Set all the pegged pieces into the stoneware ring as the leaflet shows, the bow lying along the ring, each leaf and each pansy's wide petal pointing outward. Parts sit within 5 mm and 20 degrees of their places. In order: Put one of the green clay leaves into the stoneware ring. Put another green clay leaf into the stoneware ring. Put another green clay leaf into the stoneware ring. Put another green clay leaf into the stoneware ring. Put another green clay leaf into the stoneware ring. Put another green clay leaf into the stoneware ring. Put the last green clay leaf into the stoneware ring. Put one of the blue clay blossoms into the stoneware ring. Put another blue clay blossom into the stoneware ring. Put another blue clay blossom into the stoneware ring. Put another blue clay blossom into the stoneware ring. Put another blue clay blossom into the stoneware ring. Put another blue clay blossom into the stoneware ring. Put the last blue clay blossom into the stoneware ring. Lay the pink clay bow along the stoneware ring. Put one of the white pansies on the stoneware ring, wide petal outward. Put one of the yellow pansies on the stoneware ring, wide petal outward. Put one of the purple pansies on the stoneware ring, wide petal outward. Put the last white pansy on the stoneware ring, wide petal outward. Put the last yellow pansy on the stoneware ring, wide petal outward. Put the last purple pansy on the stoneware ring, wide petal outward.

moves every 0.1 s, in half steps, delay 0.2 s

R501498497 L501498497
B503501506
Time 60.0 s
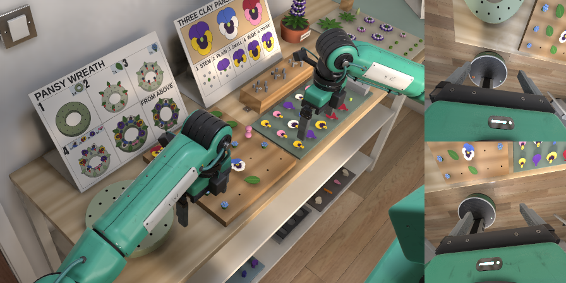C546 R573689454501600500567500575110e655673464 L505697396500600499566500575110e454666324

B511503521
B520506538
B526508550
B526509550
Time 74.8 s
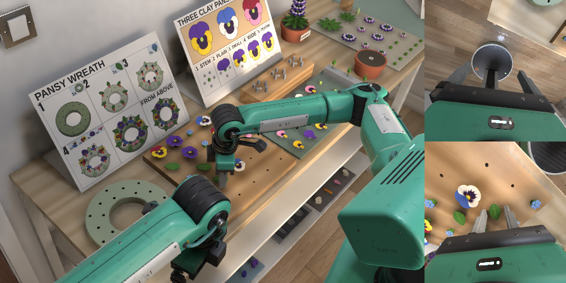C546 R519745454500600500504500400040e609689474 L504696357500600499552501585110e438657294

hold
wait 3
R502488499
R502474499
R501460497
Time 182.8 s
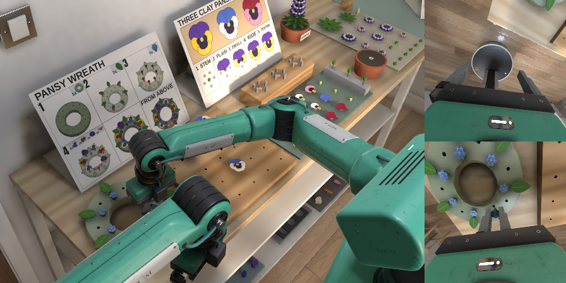C546 R475737421500600500576500565017e557692463 L503696357500600499552501585110e438656295

hold
R502498499
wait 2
R504500495
R506502491
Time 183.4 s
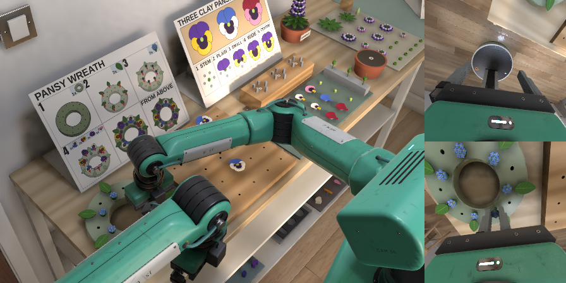C546 R474739420500600500576500565017e556694462 L503696357500600499552501585110e438657295

R506506494
R503508498
R502510499
R502510499
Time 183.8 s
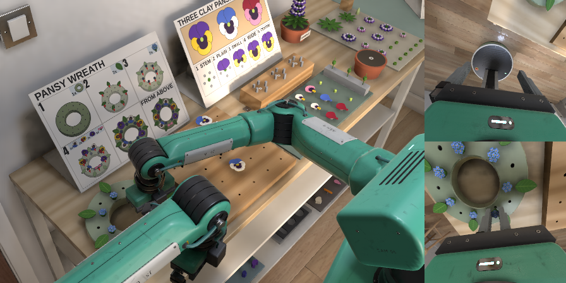C546 R475740419500600500576500565017e556694462 L504696357500600499552501585110e438657295

R501512497
R502510499
R501510497
R502510499
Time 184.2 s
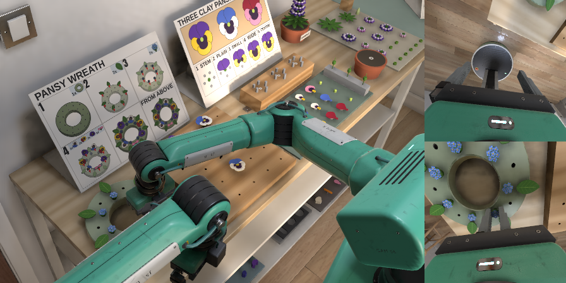C546 R475743419500600500576500565017e557695462 L503696357500600499552501585110e438657295

R502508499
hold
hold
R502502499500500500514
R502502499500500500511
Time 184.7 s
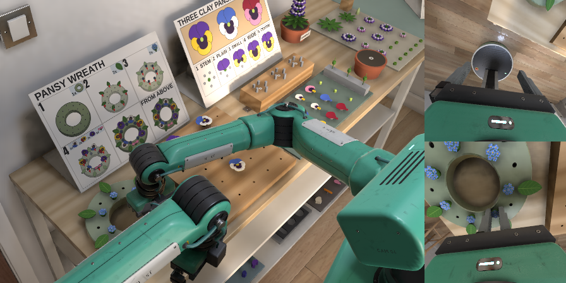C546 R475745419500600500576500565017e557696461 L504696357500600499552501585110e438656295

hold
hold
R501490497
R501474497
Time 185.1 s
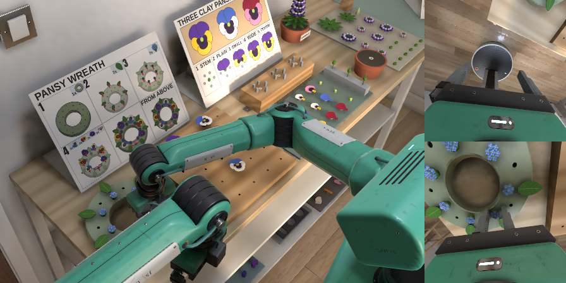C546 R475745420500600500576500565028e557696461 L503696357500600499552501585110e438657295

R504462502
R513462513500504500500
R528468530500508500508
R544480548500514500500
